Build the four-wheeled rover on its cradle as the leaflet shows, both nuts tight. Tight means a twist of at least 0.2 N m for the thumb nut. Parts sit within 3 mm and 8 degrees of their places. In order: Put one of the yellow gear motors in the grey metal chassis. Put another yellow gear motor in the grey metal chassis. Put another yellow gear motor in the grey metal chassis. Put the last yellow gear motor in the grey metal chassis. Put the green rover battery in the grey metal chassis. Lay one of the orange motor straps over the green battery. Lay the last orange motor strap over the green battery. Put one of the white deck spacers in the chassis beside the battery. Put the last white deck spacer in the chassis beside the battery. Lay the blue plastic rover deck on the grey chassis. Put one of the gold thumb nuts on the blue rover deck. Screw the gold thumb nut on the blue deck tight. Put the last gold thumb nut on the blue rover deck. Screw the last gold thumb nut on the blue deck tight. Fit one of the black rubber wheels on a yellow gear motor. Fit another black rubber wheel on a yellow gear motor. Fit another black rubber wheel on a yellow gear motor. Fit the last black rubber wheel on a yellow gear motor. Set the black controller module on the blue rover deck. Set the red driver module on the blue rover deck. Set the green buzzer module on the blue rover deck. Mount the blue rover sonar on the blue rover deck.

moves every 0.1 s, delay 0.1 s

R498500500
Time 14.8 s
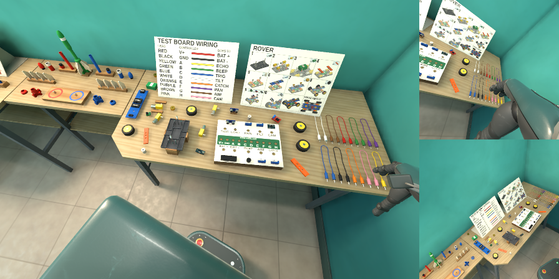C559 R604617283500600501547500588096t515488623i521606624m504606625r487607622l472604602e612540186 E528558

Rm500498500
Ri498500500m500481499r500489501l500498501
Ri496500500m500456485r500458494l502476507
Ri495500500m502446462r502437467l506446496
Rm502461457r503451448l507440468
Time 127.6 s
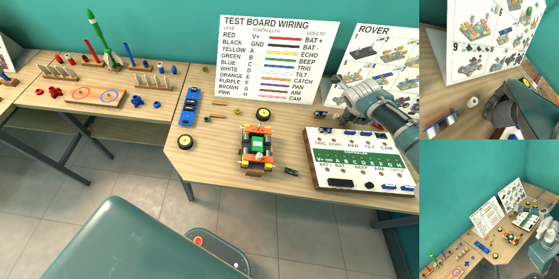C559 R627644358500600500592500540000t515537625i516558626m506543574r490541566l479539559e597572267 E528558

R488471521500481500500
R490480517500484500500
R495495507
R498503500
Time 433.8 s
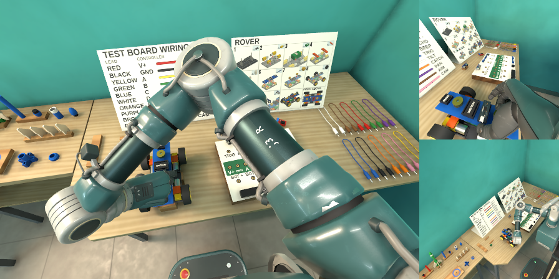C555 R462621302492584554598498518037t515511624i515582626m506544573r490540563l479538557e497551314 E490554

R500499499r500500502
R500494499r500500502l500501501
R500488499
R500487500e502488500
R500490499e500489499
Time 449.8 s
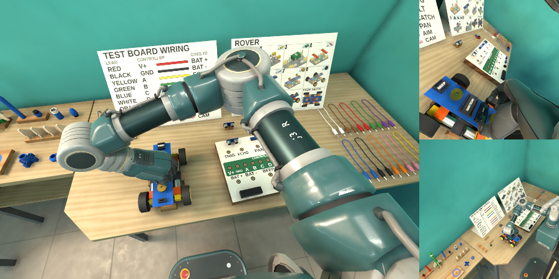C555 R463621303499600501598501518030t515515624i515578625m507544574r490540566l478539559e512557321 E490554

R498495499t500502500
R499493499t500501500
R499491499t500499500
R499490500
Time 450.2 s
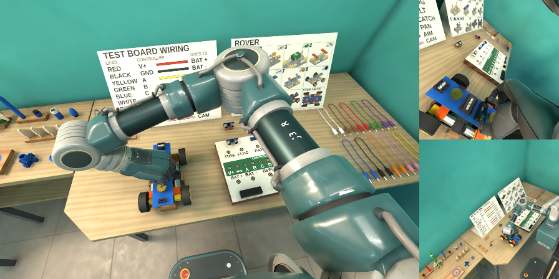C555 R462620303499600501598501518028t515517624i515578625m507544574r490540566l478539559e512556320 E490554

R499491499
R500495499
R500498499
Re498492499
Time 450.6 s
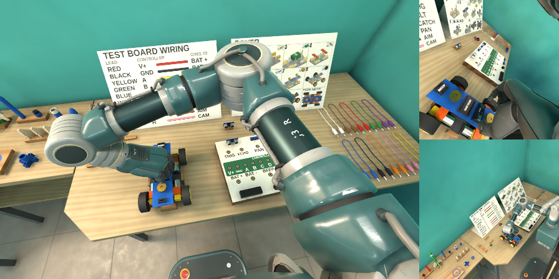C555 R462616303499600501598501518029t515516624i515578625m507544574r490540566l478539559e512554320 E490554

hold
hold
R500500499500500501500t500503500i500498500
R500501499499501502500t500508500i500492500
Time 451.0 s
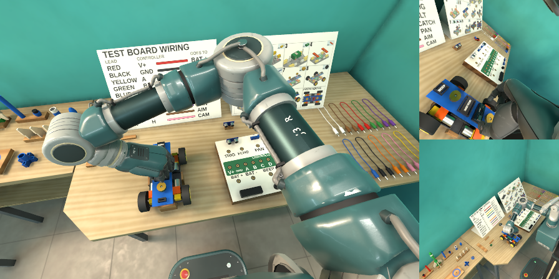C555 R462615303499600501598501518029t515516624i515578625m507544574r490540566l478539559e511551320 E490554

R499501499499501503500t500512500i500489500
R499501499499501503500t500511500i500489500
R499501498499500503500t500504499i500496499m500500499
R499501498499500502500t501516495i502484495m500500497r500500498l501500498
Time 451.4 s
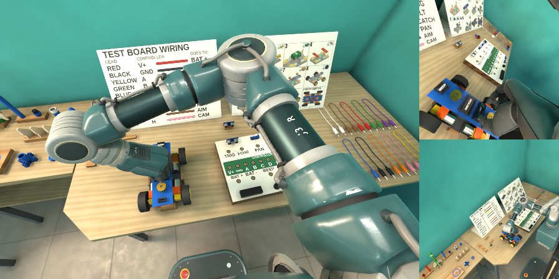C555 R461616303495600499598505517013t515527624i515567625m507544574r490540566l478539559e513552321 E490554

R500501499t500502500i500498500m499500500r499500500l501500500
R500501499500501501500t500507498i501492498m499500500r500500499l500500499
R500500499t499493503i499506503m500500502r500500501l500500501
R500499499500500500500t500504499i500496499m501500500
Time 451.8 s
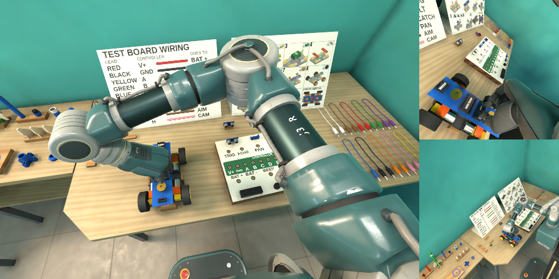C555 R461616303493600499598507516001t515535623i516559624m506544573r490540565l479539559e514552321 E490554

Rt502516494i503485494m500500497r500500498l500500498
Rt500497501i499503501m500500501r500500501l500500501
Ri498510503r500500501
Rm500500502
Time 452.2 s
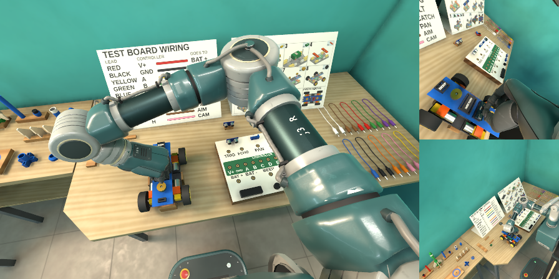C555 R461616303493600498598507516000t516540621i517553622m506543572r490540565l479539558e514552321 E490554

hold
hold
R500501499
R500502499
